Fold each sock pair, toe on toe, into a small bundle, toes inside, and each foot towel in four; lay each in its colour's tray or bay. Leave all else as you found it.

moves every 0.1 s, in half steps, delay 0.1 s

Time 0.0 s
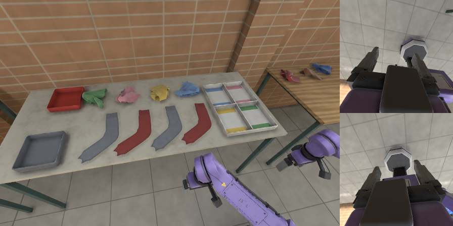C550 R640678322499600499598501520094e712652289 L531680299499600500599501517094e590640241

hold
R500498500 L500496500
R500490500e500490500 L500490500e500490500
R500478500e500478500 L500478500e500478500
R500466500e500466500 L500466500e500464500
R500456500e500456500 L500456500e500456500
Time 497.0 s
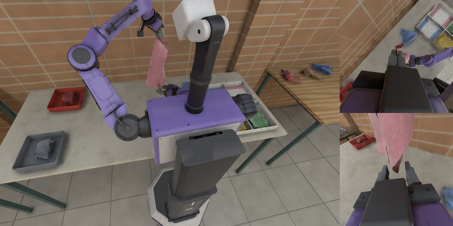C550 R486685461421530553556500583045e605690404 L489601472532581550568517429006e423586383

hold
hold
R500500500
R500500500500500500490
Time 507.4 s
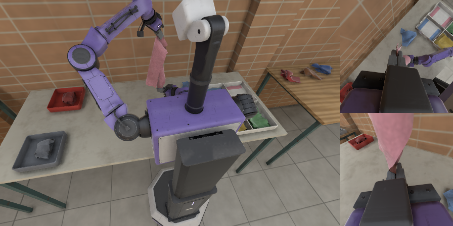C550 R484687463421530553556500583007e604690404 L489601472532581550568517429006e423586383

hold
hold
hold
hold
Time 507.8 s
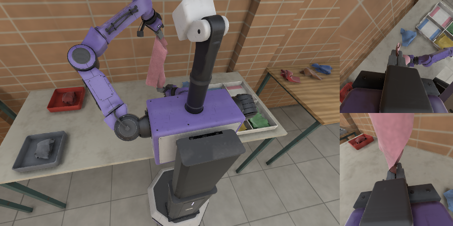C550 R484687463421530553556500583007e604690404 L489601472532581549568517429006e423586383

hold
hold
hold
hold
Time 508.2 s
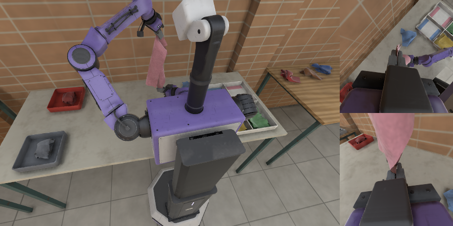C550 R484687463421530553556500583007e604690404 L489601472532581550568517429006e423586383

hold
R510490498498496496500 L497502497502504499500
R520480496496494491500 L493504494501506497500
R530470494495492489500 L488508492501508497500
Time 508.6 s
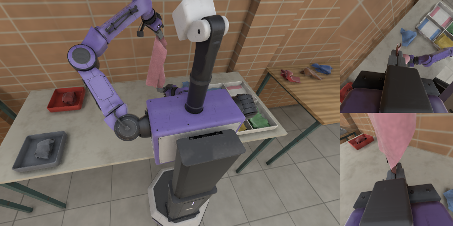C550 R485686463421531552555499584007e606688406 L489602471532581550568517428006e422587382

R532466493495492487500 L485508491501510497500
R538462493495490487500 L485508491501510497500
R540460492495490487500e546444537 L485508489500510496500e477522497
R543456493495490487500e550430542 L485510489500510496500
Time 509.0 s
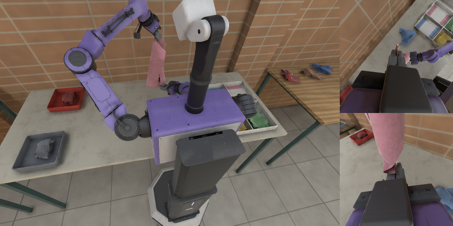C550 R490681462421538548551498586007e610683410 L487603470536580548564516425006e419589381

R543454493493490488500e551418544 L483512490500510496500
R543452495493490488500e551410540 L485510489498510496500
R543454493492490486500 L485512489499510498500
R543454495494492485500 L485512489501510497500
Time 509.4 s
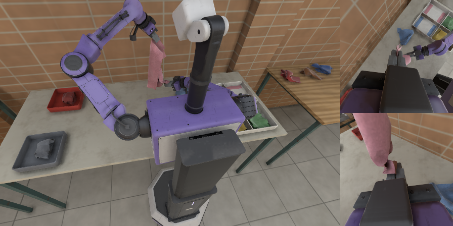C550 R498673461421545542546498589007e619670417 L484605468541579546560515422006e415593380

R541454494495492487500e532432515 L483514490501510497500
R534450494495490487500e530428516 L483516490501510497500
R530448494495490487500 L485516489501510497500
R531444496494490485500 L487516488501510497500
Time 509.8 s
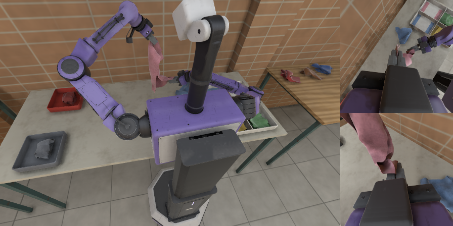C550 R505665460423553536541497591007e626658421 L481607467545578544556514418006e411596379

R533442497495488483500 L488516487500510496500
R534434494496488480500 L488520487500512496500
R536428492497486477500e506432515 L489524489500514494500
R535424490497486477500 L493530488500514494500
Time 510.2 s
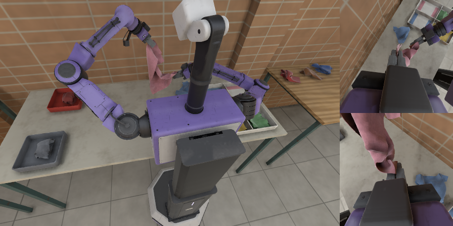C550 R510655459427561530535496594006e628647423 L479610465549576542551514415006e408599377

R536422492495486478500 L495534487499514492500
R534416494496488480500 L497536486499514492500
R534412494496488480500 L494540485499514492500
R536408498498488479500e479446517 L494544485500514494500
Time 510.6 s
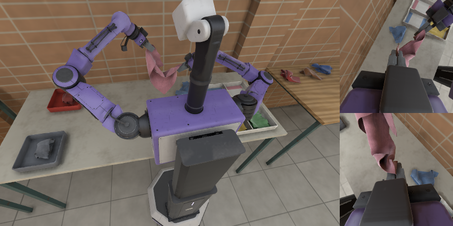C550 R517641457434571523527494596007e628636425 L478616462556574537544512411006e405604376

R536408498498486479500 L493546483500514494500e481536491
R534408499496486480500 L493548483500514494500e481540491
R531410496495486478500 L493550483499514492500
R528412495495488478500 L494548485499514492500
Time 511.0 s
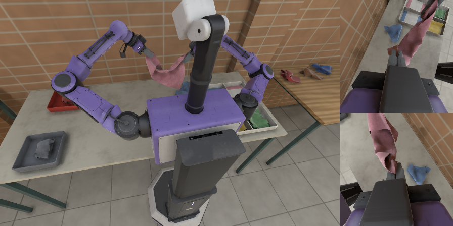C550 R523625457441579517518493598007e625627428 L477624460562572532536510407006e401610374

R525416492497488477500 L494550485497516493500
R526420494498488479500 L494548485497516493500
R524426495498488479500 L495546487500514494500
R522434495498488479500e465438499 L497542488500514494500
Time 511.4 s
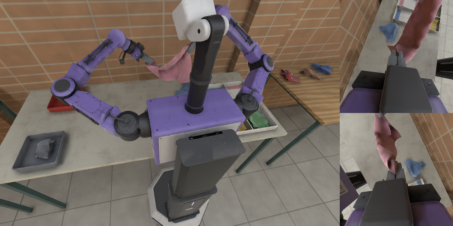C550 R528611456451586511510493599007e620614429 L476632457568569525528507404006e399616372

R519442494498488479500e466442497 L498538490499514492500
R516450496498488479500e465446495 L498532490499514492500
R514458497496488480500 L499524492500514494500
R510474498 L500514494500510496500
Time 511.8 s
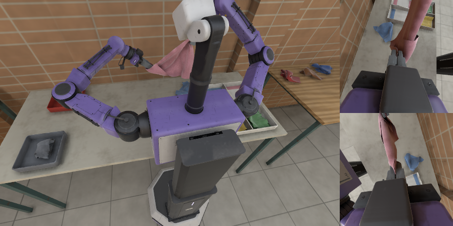C550 R531600455461592506502494600007e614604429 L476639455573566519520506402006e398620372

R506486500500496494500
R504496500
hold
hold
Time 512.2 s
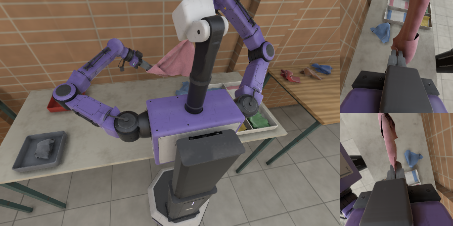C550 R532597455467594504497495600007e611599428 L476641455575564516516506402006e398622372

hold
hold
L500502500501500502514
L503504501500500500523
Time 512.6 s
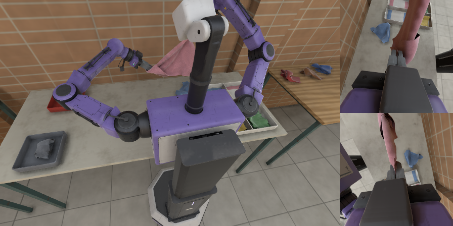C550 R532597455467594504498495600007e611599428 L476641455575564516516506402006e398622372

L504506500
L505508502500500500515
L504508500
L502508499
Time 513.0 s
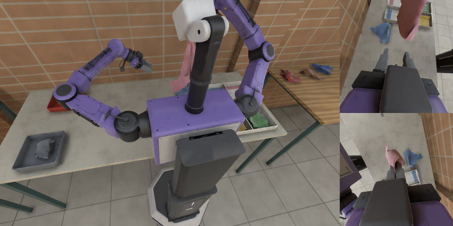C550 R532596455467594504498495600007e611599428 L476642455575564516516506402044e398622372

L495508498500502496500
L486508497501504491500
L476512495500506489500
L466516490500506489500
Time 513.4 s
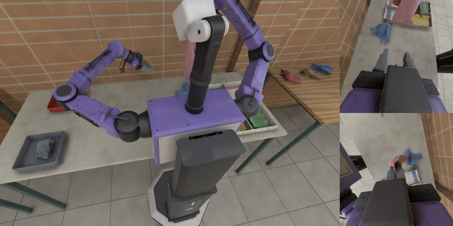C550 R532597455467594504498495600006e611599428 L476644455576563516515506401044e397623371

L461516488500506489500
L457516485502506488500
L464518487502506488500
L474522489502506488500
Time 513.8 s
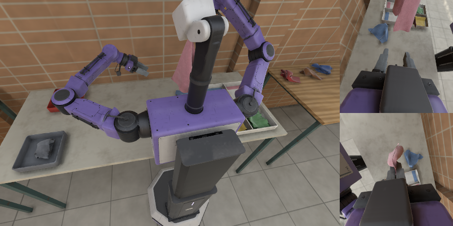C550 R532597455467594504497495600006e611599428 L468646452582556513512505401044e395627366

L487530495500506489500
L497538497499506487500
L505548496499506487500
L508556494500506489500
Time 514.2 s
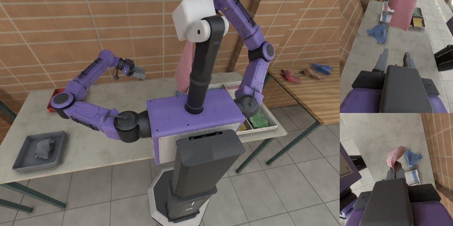C550 R532597455467594504497495600006e611599428 L466651451585551510509505401044e395629366

L509564490500506489500
L510566487500504489500
L509564490499504487500e502534499
L507556491500504489500e503532503
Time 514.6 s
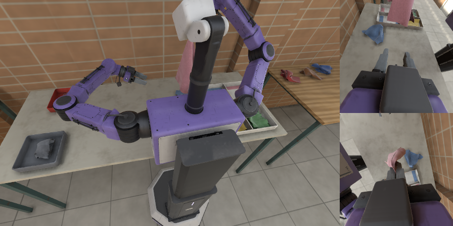C550 R532597455467594504497495600006e611599428 L468662450589545507506504400044e395633366

L506544493500506489500
L504530494500504489500
L502518495
hold
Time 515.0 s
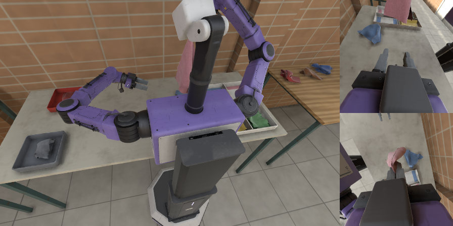C550 R532597455467594504497495600006e611599428 L469670449592538504503504400044e395639366

hold
hold
hold
hold
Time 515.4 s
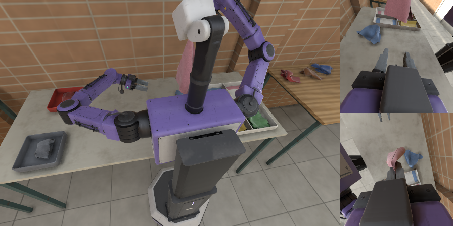C550 R532597455467594504497495600006e611599428 L469671448593537504503503400044e395639366

hold
hold
hold
hold
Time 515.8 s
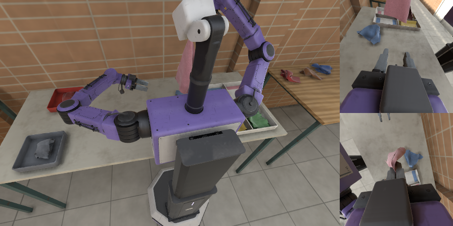C550 R532597455467594504498495600006e611599428 L469671448593538504503503400044e395639366

hold
hold
hold
hold
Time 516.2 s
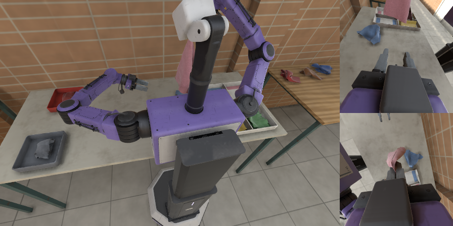C550 R532597455467594504498495600006e611599428 L469671448593538504503503400044e395639366

hold
hold
R498500501502488499500 L506498498500502500500
R496502500504476498500 L511494495499502498500
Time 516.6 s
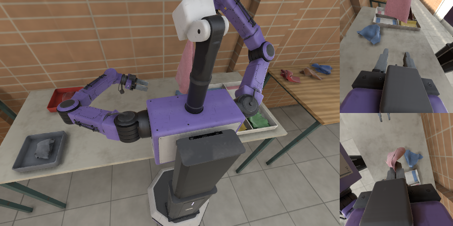C550 R532597455467594504497495600006e611599428 L469671448593538504503503400044e395639366

R494502500506466498500 L516492496
R492500501507464497500 L517492495499502498500
R491498504508464499500 L519490494
R491498504508464499500 L521490493501502497500
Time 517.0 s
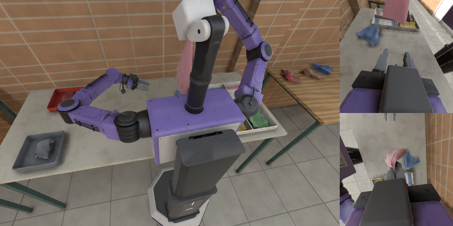C550 R531597455468595501475491596006e609600429 L472669447593537503502503400044e395639366

R491500504506464500500 L524488495501502497500
R490500502506464498500 L524488496
R488500503507464497500e486492502 L526486494499502498500
R488500503507464497500e488486496 L525486492499502498500
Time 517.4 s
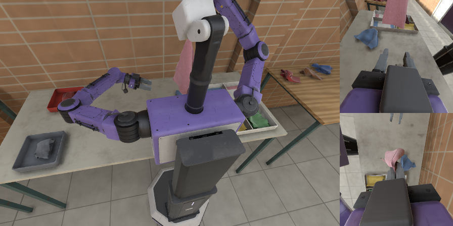C550 R529597456469595498457488590006e606600431 L475668447593536502501503400044e396638367

R487500501508464499500e490484496 L522488491499502498500
R490498502506464500500e490486496 L522490491501502497500
R490498502506464500500 L522490495501502497500
R490500502508464499500 L521490498499502498500
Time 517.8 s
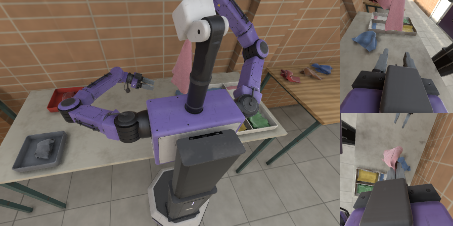C550 R527597456470595495438485577006e604598430 L480666445594534501499503400044e396638368

R488500503508464499500e485488500 L521488498499502498500
R488500503507464497500e487484495 L520488496499502498500
R490500502507464497500e486480493 L519488494501502497500
R494500500507464497500e489484494 L518490492501502497500
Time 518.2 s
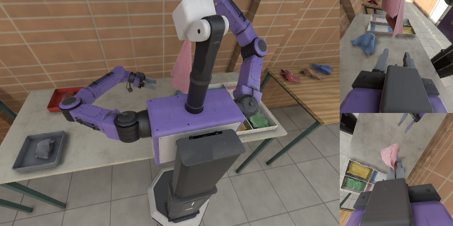C550 R525597456473596493423483561006e602596430 L483664445594533499498503400044e396638369

R494500502506464500500 L517490493
R496500502506464500500e488490498 L517492495499502498500
R496500500506464500500 L516494496499502498500
R497500499508466499500e491486495 L511494495
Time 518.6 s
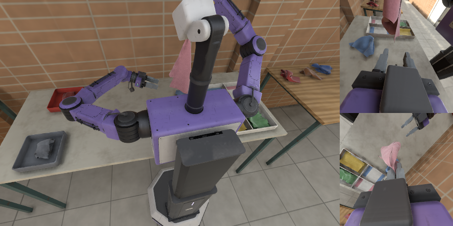C550 R524597457476597491411481541006e599594429 L486662444595532498497503400044e396638370

R497500499506476498500 L507494495501502497500
L505494496
R500500500 L504496498499502498500
hold
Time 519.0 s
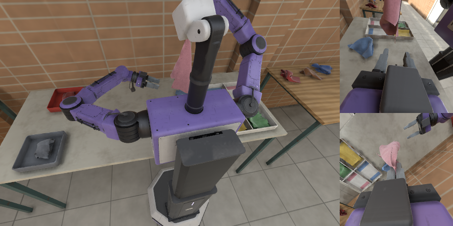C550 R524597456478597491406481529006e598592429 L487661443595531498496503400044e397638370

hold
L500500500
hold
hold
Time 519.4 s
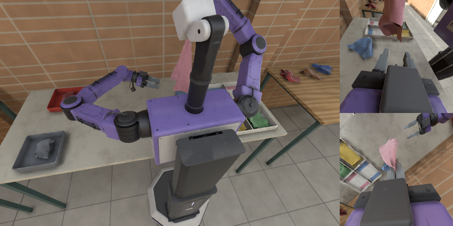C550 R524597457478597491406481529006e598592429 L488661443595531497496503400044e397638370

hold
hold
hold
hold
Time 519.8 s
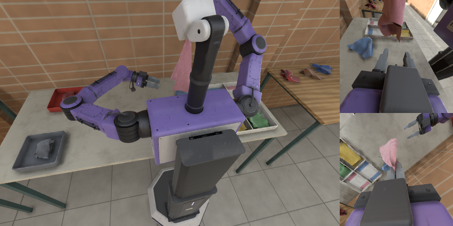C550 R524597457478597491406481529006e598592429 L488661443595531497496503400044e397638370

hold
hold
hold
hold
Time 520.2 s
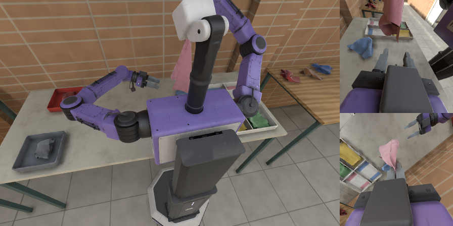C550 R524597456478597491406481529006e598592429 L488661443595531497496503400044e397638370

hold
hold
hold
hold
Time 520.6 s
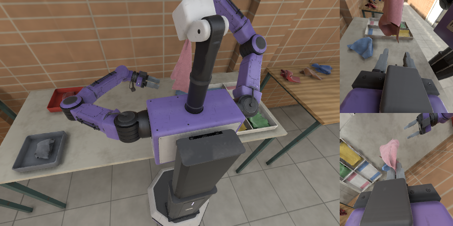C550 R524597456478597491406481529006e598592429 L488661443595531497496503400044e397638370

hold
hold
hold
hold
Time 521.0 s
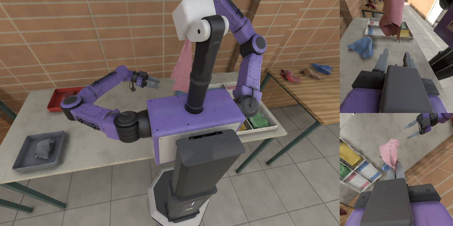C550 R524597456478597491406481529006e598592429 L488661443595531497496503400044e397638370

hold
hold
hold
hold
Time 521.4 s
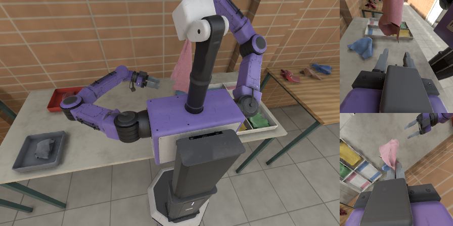C550 R524597456478597491406481529006e598592429 L488661443595531497496503400044e397638370

hold
hold
hold
hold
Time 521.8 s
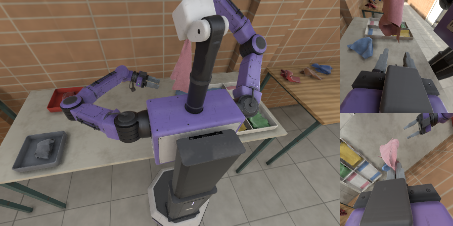C550 R524597456478597491406481529006e598592429 L488661443595531497496503400044e397638370

hold
hold
hold
hold
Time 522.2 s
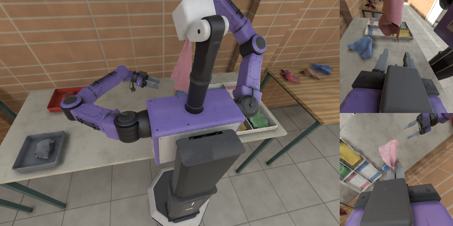C550 R524597456478597491406481529006e598592429 L488661443595531497496503400044e397638370

hold
hold
hold
hold
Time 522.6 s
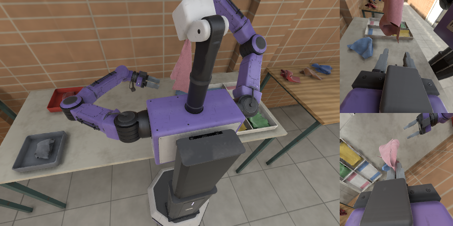C550 R524597456478597491406481529006e598592429 L488661443595531497496503400044e397638370

hold
hold
hold
hold
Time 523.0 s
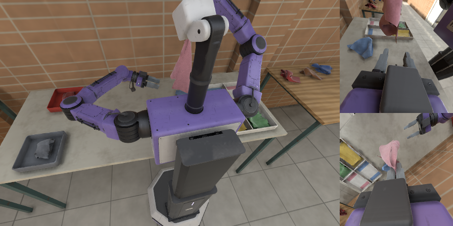C550 R524597456478597491406481529006e598592429 L488661443595531497496503400044e397638370

hold
hold
hold
hold
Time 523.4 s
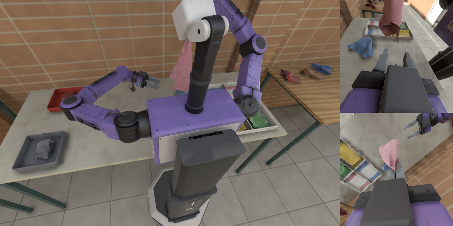C550 R524597456478597491406481529006e598592429 L488661443595531497496503400044e397638370

hold
hold
hold
hold
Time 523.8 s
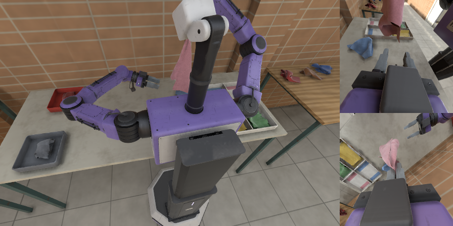C550 R524597456478597491406481529006e598592429 L488661443595531497496503400044e397638370

hold
hold
hold
hold
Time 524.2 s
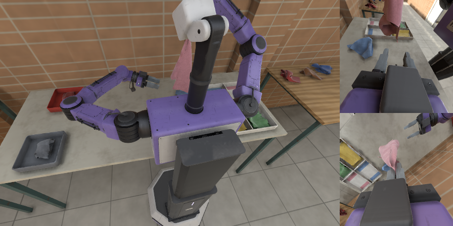C550 R524597456478597491406481529006e598592429 L488661443595531497496503400044e397638370

hold
hold
hold
hold
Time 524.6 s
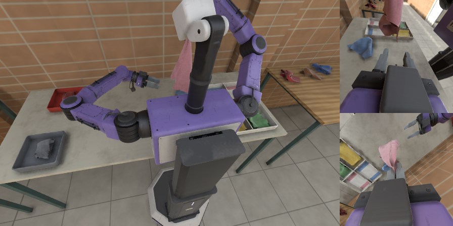C550 R524597456478597491406481529006e598592429 L488661443595531497496503400044e397638370

hold
hold
L514500497
L526502494
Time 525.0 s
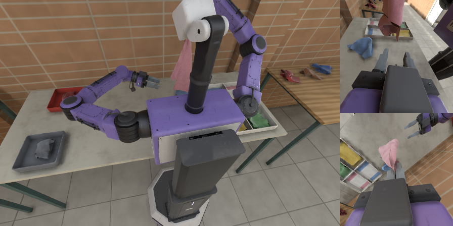C550 R524597456478597491406481529006e598592429 L488661443595531497496503400044e397638371

L540504492
L546504492
L551506492
L553508491e513512521
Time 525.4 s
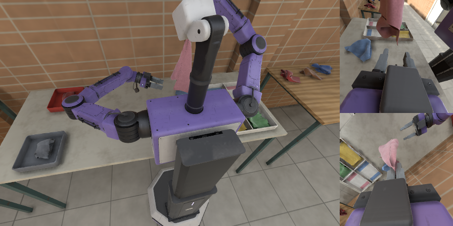C550 R524597456478597491406481529006e598592429 L495662442595531497496503400044e398638372

L552510494
L548510495
L544510497
L543512500
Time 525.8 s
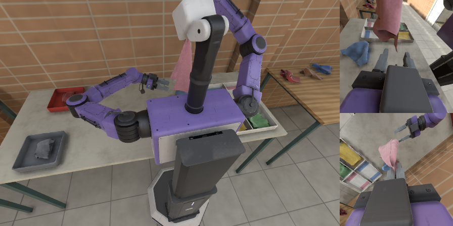C550 R524597456478597491406481529006e598592429 L504664441595531497496503400044e400640377

L543514500
L541514500
L539514501
L538512502
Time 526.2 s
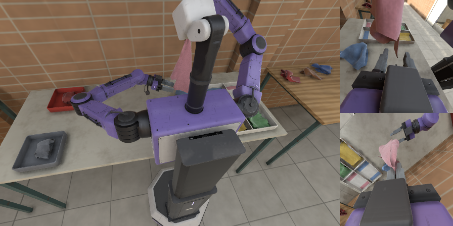C550 R524597457478597491406481529006e598592429 L511666441595531497496503400044e402641380

L530510500
L520506501
L511504500
hold
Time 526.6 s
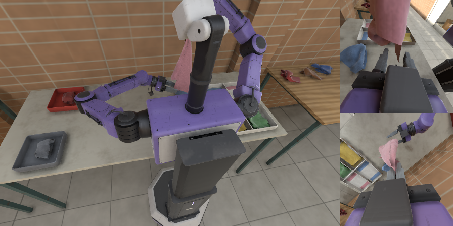C550 R524597457478597491406481529006e598592429 L516668441595531497496503400044e405642383

hold
hold
hold
hold
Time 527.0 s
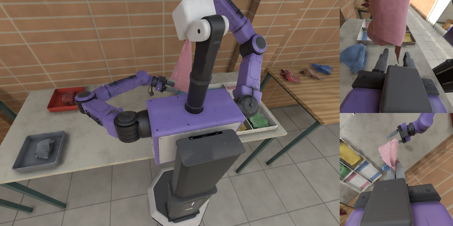C550 R524597456478597491406481529006e598592429 L516668441595531497496503400044e405642383

hold
hold
L497500499500500500494
L495498498
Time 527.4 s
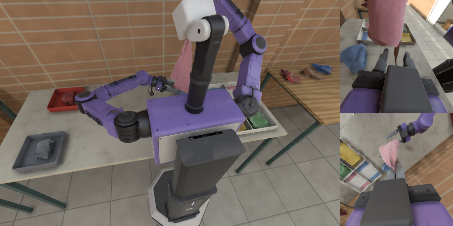C550 R524597456478597491406481529006e598592429 L516668441595531497496503400042e405642383

L490498496500500500494
L489498494
L490500496
L494500496
